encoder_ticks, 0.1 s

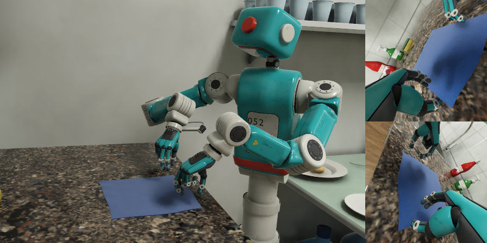R joints 25 64 -24 141 44 -86 52, 301 -179 40, 0 0 -100, 100 4 0, 27, tips 10 12 82, 16 49 83, 4 49 82, -6 27 43, -14 26 39. L joints 60 0 -41 75 45 -80 -11, 413 -61 40, 1 0 -100, -54 84 0, 27, tips 10 -12 82, 15 -50 82, 4 -49 83, -7 -26 44, -14 -26 40. Torso joints 373. Camera 1068 246 360, -87 -44 -23, -46 89 5
2335,2777,1777,3654,2543,1072,2641,27,10,12,82,16,49,83,4,49,82,-6,27,43,-14,26,39,2732,2052,1581,2900,2557,1137,1920,27,10,-12,82,15,-50,82,4,-49,83,-7,-26,44,-14,-26,40,373

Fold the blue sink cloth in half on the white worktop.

2323,2778,1774,3651,2532,1081,2642,27,10,12,82,15,50,82,4,50,82,-6,27,43,-14,26,39,2726,2052,1579,2896,2555,1144,1917,27,10,-12,82,15,-50,83,4,-49,83,-7,-26,44,-14,-26,40,373
